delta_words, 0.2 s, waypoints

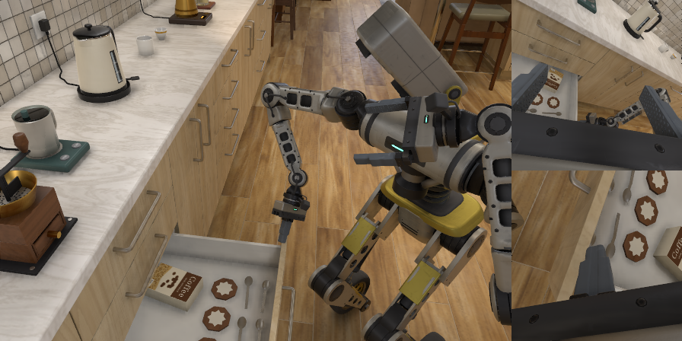R 102 960 947, -24 79 -56, -78 -50 -37, 0. L 212 373 643, -83 35 44, 30 -39 87, 110. Camera 1137, 1 58 81, 100 -1 0

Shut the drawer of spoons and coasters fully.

R right 42 down 16 away 15 tipaway 0 open 1 L right 0
